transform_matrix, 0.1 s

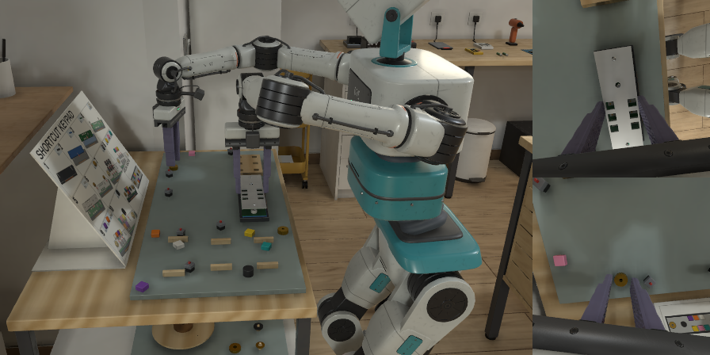R 600 -265 44, 0 -1 -100, 26 97 0, 32. L 387 -35 59, 0 0 -100, -100 1 0, 58. Base. Camera 460 1183 653, -8 -90 -42, -100 8 1
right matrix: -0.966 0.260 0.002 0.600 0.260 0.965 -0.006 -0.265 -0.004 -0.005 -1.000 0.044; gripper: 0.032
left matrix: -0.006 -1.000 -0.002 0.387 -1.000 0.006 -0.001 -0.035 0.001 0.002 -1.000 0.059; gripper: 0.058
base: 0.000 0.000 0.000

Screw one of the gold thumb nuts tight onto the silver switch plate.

right matrix: -0.965 0.261 0.003 0.600 0.260 0.965 -0.005 -0.265 -0.004 -0.005 -1.000 0.038
left matrix: -0.006 -1.000 -0.002 0.387 -1.000 0.006 -0.001 -0.035 0.001 0.002 -1.000 0.054; gripper: 0.052
